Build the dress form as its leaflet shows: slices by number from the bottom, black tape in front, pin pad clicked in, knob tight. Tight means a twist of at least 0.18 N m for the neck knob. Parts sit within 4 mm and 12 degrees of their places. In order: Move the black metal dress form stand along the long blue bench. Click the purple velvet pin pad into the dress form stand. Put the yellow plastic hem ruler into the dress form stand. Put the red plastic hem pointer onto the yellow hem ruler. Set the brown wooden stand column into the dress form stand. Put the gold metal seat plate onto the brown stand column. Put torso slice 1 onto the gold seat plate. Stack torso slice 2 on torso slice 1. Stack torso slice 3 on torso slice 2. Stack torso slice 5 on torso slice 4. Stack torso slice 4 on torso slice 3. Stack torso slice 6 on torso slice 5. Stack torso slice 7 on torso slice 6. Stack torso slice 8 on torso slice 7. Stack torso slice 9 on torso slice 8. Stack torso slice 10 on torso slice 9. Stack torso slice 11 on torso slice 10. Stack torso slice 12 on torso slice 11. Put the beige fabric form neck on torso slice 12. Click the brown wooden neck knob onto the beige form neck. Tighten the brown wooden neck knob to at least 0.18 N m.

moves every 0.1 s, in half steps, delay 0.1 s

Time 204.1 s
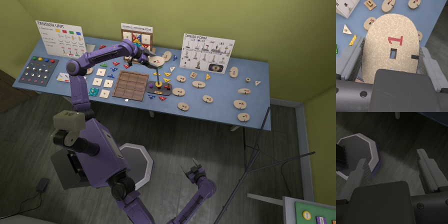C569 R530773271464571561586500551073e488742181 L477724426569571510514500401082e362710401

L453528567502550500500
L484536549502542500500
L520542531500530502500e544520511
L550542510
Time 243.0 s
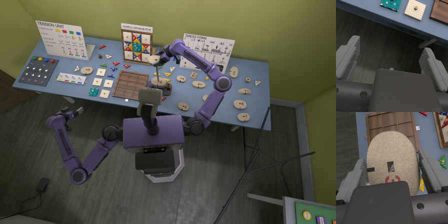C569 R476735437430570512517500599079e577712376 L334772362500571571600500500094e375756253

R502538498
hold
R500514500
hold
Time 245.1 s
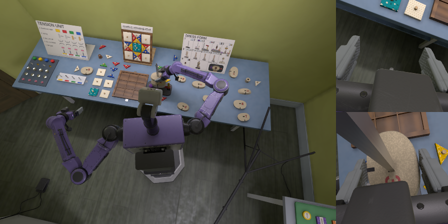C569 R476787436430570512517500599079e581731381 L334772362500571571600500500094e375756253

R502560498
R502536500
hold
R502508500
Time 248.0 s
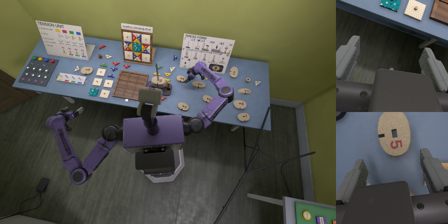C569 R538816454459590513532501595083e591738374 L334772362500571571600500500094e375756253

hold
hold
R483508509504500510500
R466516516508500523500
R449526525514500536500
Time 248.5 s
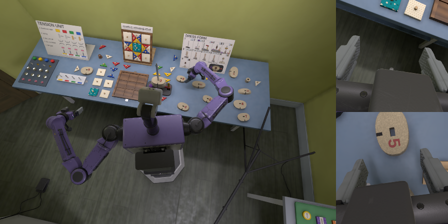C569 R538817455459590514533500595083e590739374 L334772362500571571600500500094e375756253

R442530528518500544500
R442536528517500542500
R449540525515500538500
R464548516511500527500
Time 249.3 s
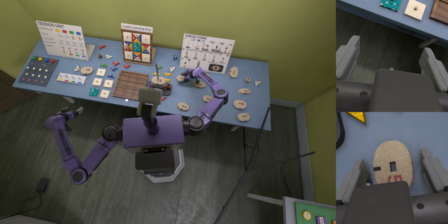C569 R525828460434571522532500595083e587753376 L334772362500571571600500500094e375756253

hold
hold
R500500500500500502460
R500500500500500502460
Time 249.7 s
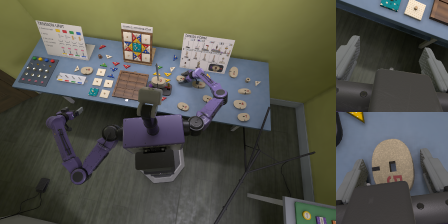C569 R525830460434571523532499595083e586754376 L334772362500571571600500500094e375756253

R500500500500500500460
R500500500500500500490
R500496500500500500490
R500476500500500500490
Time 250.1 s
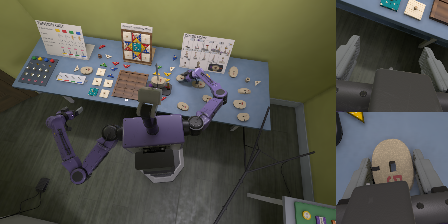C569 R525829460433571523532500595063e586754376 L334772362500571571600500500094e375756253

R500454500e515482491
R500436500
R500434498
R500450500
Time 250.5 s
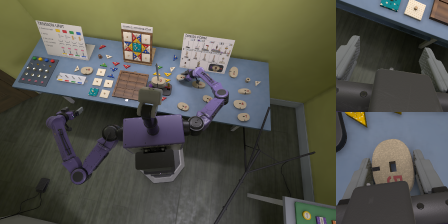C569 R525825460433571523532499595063e588752375 L334773362500571571600500500094e375756253

hold
R500490500
hold
hold
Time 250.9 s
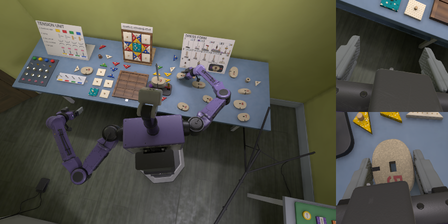C569 R525818460433571523532500595063e589749375 L334772362500571571600500500094e375756253

hold
R513478482 L529508515498510500500
R528454461 L562516532496520503500
R544428438 L598526550494530503500
R552412422 L619532559492538503500
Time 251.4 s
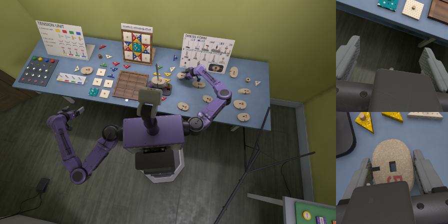C569 R526816459434571523532499595063e592748373 L337773364502571570600500497094e374756254

R556404413 L631534565492542503500e456492538
R556400411 L635536568492544503500e447492547
R556400411 L636538570492544503500e439488559
R556400409 L638540570492544503500e433484572
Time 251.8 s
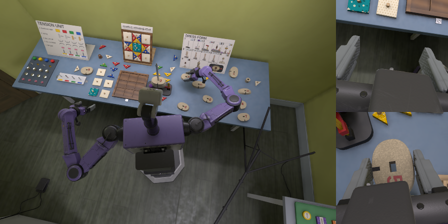C569 R535802447434571524533499594063e602742359 L355778374514574566597502477094e368755258

R558400409 L639540568492544503500e429480585
R558400409 L639540566492544503500
R558400413 L637538566492544503500
R559402415 L635536566492544503500
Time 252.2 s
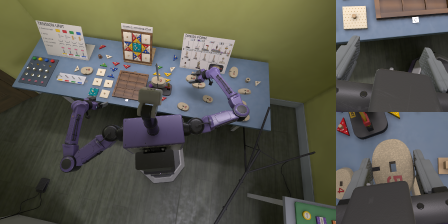C569 R544787433434571524533499594063e609741342 L376785385527577557589502455094e357752270

R554412424 L635536566493544505500
R546426433 L637536564493544505500
R531450454 L641538555493546505500
L644540547493546505500
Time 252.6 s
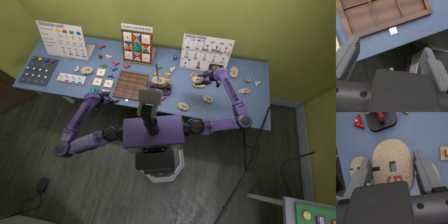C569 R551774423434571524533499594063e612744328 L394789394537580548578502437094e347747291

L644542539495546507500
L647542530495548507500
L648542522497548509500
L650542513497548509500
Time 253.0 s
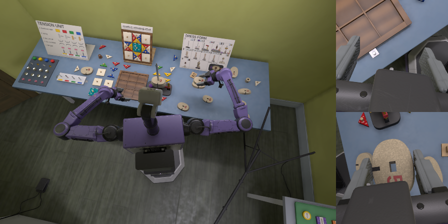C569 R554770418433571523532499595063e612745326 L419797402545583533558501418094e344742317

L649542507499548508500e555486659
L649542505497548509500e569494655
L647540504499548508500e581500646
L647538504497548509500e595504640
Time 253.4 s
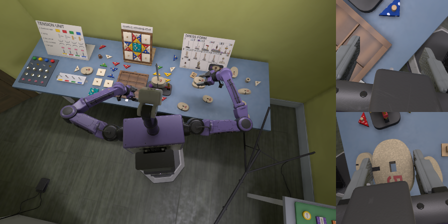C569 R554770418433571523532499595063e612745326 L441803404548586519535502406094e351739342

L648538501499548508500e612508633
Re500498500 L648538501499548508500e622514619
L648540501499548508500e632520612
L644538502499546508500e638524596
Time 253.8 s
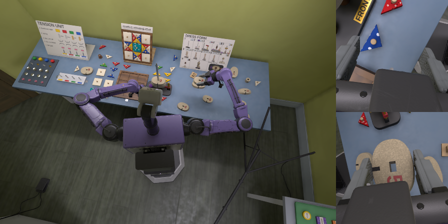C569 R554770418433571523532500595063e612745326 L461809405547588507513501401094e366740363

L632534500499542508500e631526577
L609528500499534506500
L575518500499524504500
hold
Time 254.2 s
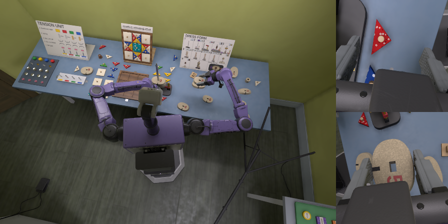C569 R554770418433571523532500595063e612745326 L484815405542591494486500401094e386744377

hold
hold
hold
hold
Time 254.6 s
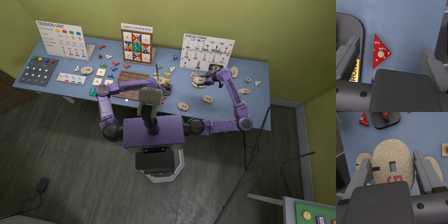C569 R554770418433571523532500595063e612745326 L489816405541591492481500402094e391745379

B500500499
B500500490
B500500473
R502500498 L502498500 B500500453
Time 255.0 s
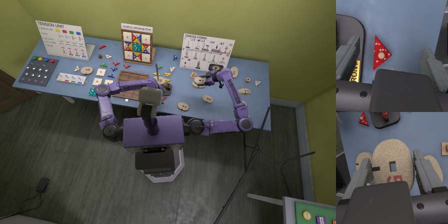C569 R556770417434571524534500594063e612745325 L490816405541591491479500402094e392745380

R505500497 B500500440
L505498497 B500500434
B500500437
B500500448
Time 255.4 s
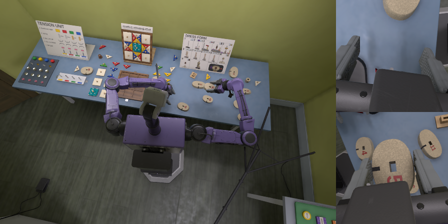C569 R572770405438571533546500589063e614745305 L506816402539591485466500406094e405745392

L498500501 B500500465
hold
R495500504 L497500503
L496500502
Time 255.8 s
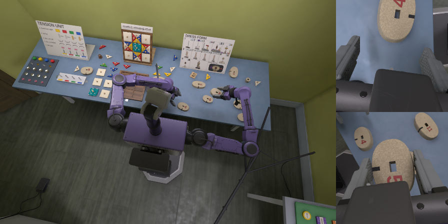C569 R584770394442571540556500583063e614745290 L517816399537591481456500410094e416745400

hold
hold
hold
L500500500
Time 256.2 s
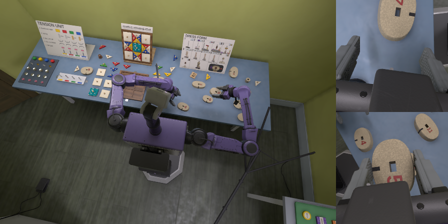C569 R583770395442571539556500583063e614745291 L516816399537591481456500410094e415745399

hold
hold
L514506492496500491500
L531512481492500482500
L549522473488498473500
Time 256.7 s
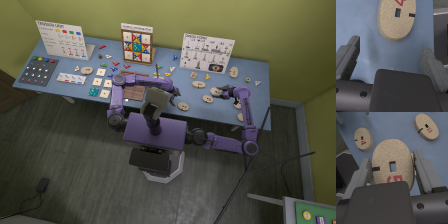C569 R583770395442571539556500583063e614745291 L517816399539590481456500410094e415745399

L560526468484498465500
L564528466483498464500e504576489
L561528465483498464500e504582485
L550532470486498469500
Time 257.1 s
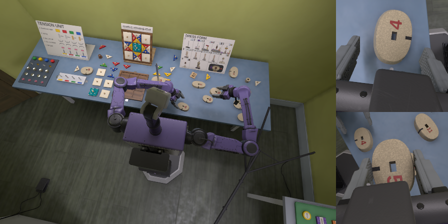C569 R583770395442571539556500583063e614745291 L526820394553581474457500410094e416753399

L540536477488498475500
L524544485
L514544492
L505536498
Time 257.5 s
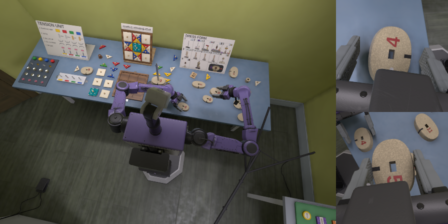C569 R583770395442571539556500583063e614744290 L532826391563572470457500410094e417764396

hold
L500508500
hold
hold
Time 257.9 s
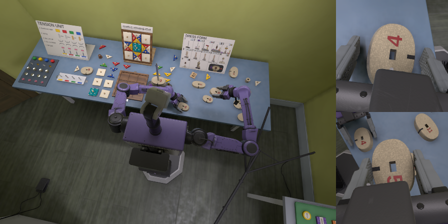C569 R583770395442571539556500583063e614744290 L532830391564571470457500410094e418767395

L500500500500500500460
L500500500500500500460
L500500500500500500460
L500500500500500500490
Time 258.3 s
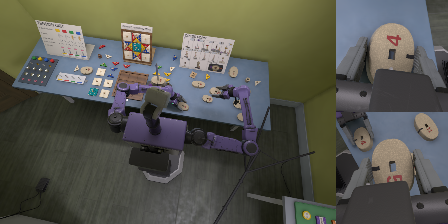C569 R583770395442571539556500583063e614744290 L532830391564571470458500409072e418767395

L500496500500500500490
L500476500500500500490
L499452498e490478507
L500436500
L500432500
L500450500
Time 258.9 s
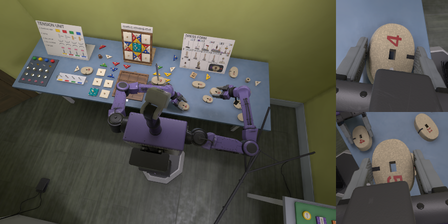C569 R583770395442571539556500583063e614745290 L532824391564571470458500409072e417764396

hold
hold
hold
hold
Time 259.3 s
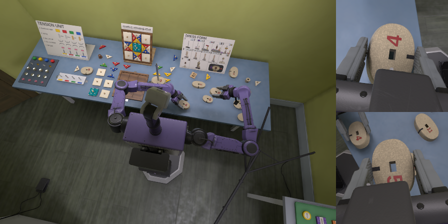C569 R583770395442571539556500583063e614745290 L532818391564571470458500409072e416761397

L473482495500498500500
L448462491
L415440488500496500500e407462494
L396424484500494500500e388454485
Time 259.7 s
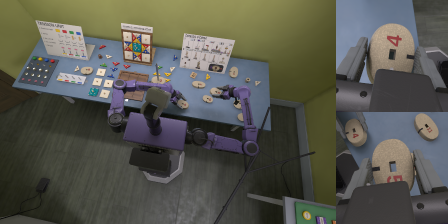C569 R583770395441571539556500583063e614745290 L530816390564571471458500409072e413759397

L386418482500494500500
L383412479500494500500
L383412479498494501500
L380414478498494501500e376454440
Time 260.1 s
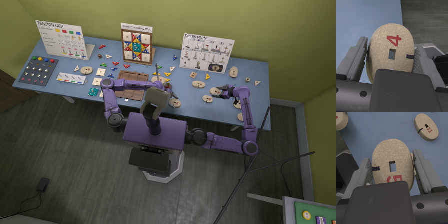C569 R583770395441571539556500583063e614745290 L512803387565571474462501407072e396751394

L380414478498494501500e382462429
L380416478498494501500e380470416
L383414481498494501500
L385412489500494500500
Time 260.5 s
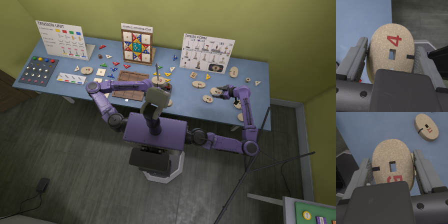C569 R583770395441571539556500583063e614744290 L493790384566571476466500406072e377745384

L393404503500494500500
L402398521500492500500
L418394546498492501500
L433394570498492501500
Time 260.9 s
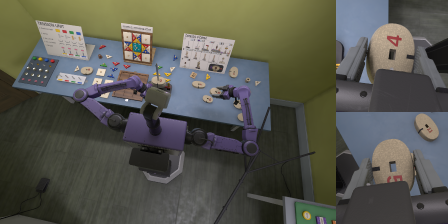C569 R583770395441571539556500583063e614745290 L477775384567571479470501405072e362740369

L453398590498494501500
L469400605499494498500
L481404612499492498500
L487404616499492498500e536474545
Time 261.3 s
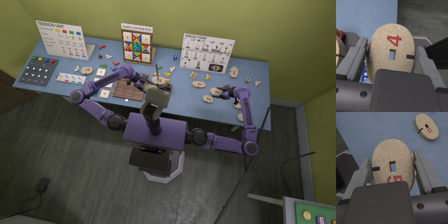C569 R583770395442571540556500583063e614745290 L470762395568571481473500404072e360736365

L489406615500492500500e543474551
L492408616500492500500e548472553
L492410616500492500500e552468551
L492412618502492499500e559464552
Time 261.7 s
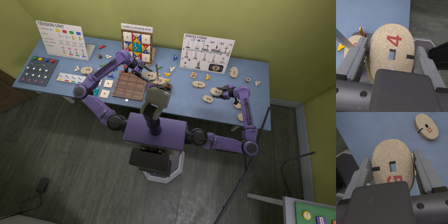C569 R583770395442571540556499583063e614745290 L468746415569571483477499403072e366732373

L497416614502492499500e565460551
L509424606502492499500e568464548
L531452578500492500500
L555482548
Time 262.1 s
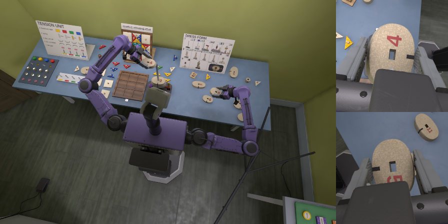C569 R583770395442571539556500583063e614745290 L467733432569571486481500402072e376727381

L570510519
L571522501
L552520494
L531514495
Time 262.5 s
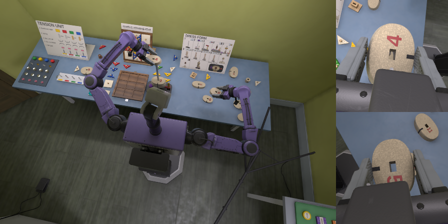C569 R583770395442571539556500583063e614745290 L476733436569571487482499402072e384724386

L512506497
hold
hold
hold
L502514499
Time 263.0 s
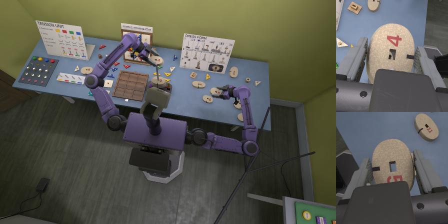C569 R583770395442571539556500583063e614745291 L479735436570571487483500402072e385724387

L502528499
L502538499
L499538498
L499528498
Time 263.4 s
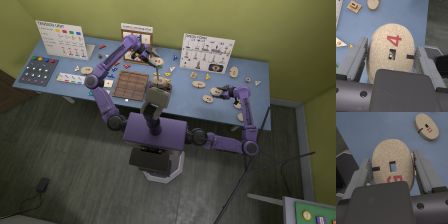C569 R583770395442571539556500583063e614745291 L480739436570571487483500402072e384725387

hold
hold
hold
L500500500
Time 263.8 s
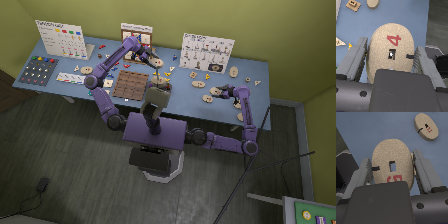C569 R583770395442571539556500583063e614745291 L480741435570571487483500402072e383727387

hold
L500502500
L500518500
L500536500e494522501
L498554501
L499566503
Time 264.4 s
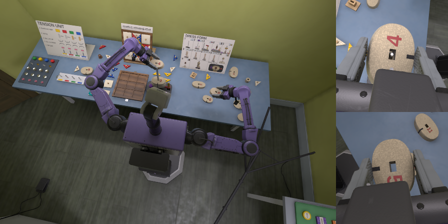C569 R583770395442571539556500583063e614745291 L480744435570571487483500402072e383728387

L498584501
L498604501
L498622501
L498632501e485556496
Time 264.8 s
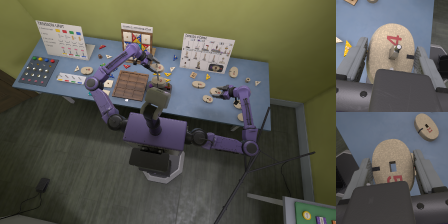C569 R583770395442571539556500583063e614745291 L480755436570571487483500402072e381733386

L498634501
L498634501
L498626501
L498616501503498501500
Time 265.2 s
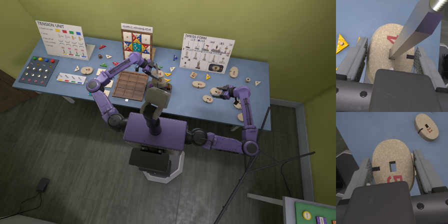C569 R583770395442571539556500583063e614744290 L480778436570570487483500402072e380741386

L498594501
L498568501
L498542501
hold
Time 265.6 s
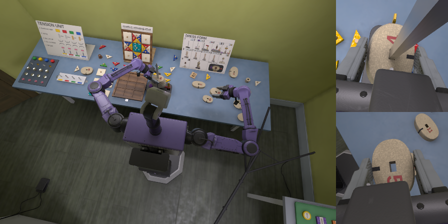C569 R583770395442571539556500583063e614744290 L480792436570571488483500401072e379746386

hold
hold
hold
L498502501498500501520
hold
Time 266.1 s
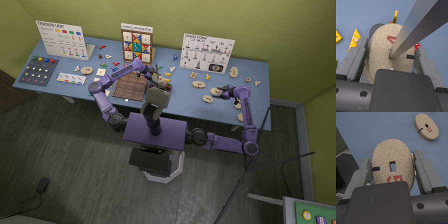C569 R583770395442571539556500583063e614744290 L480793436570571489483500401072e379747386

L500500500
hold
R496498502 L497496499
R472486511500496500500 L473484504e483502488
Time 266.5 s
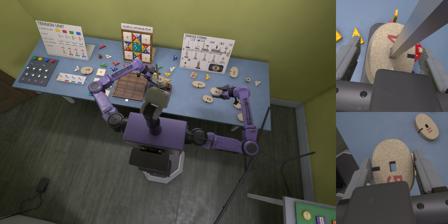C569 R583770395442571539556500583063e614744290 L479794436569571488483500401092e380747386

R443474524500492500500 L443468511
R409458537500488500500 L412452514
R387450547500486500500 L390444511
R376444552500484500500 L376446498500498500500
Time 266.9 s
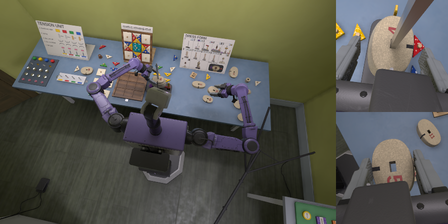C569 R577767398440571538553500585063e615743295 L473790437569571488484500401092e376746384

R375444553500484500500 L368452481500496500500
R375442553500484500500 L365460469500494500500
R373442554501484502500 L364464461500494500500
R371442555503484501500 L364466457500494500500
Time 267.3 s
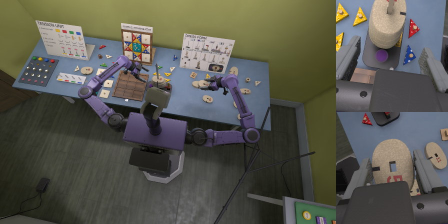C569 R558759406438571532546500589063e616737309 L454782435570571490486500401092e366743373

R369442555503484501500e471456614 L361466456500494500500
R369444555503484501500e461456617 L361466456
R369442555501484502500 L364464459500496500500
R369442555501484502500 L380468463500496500500
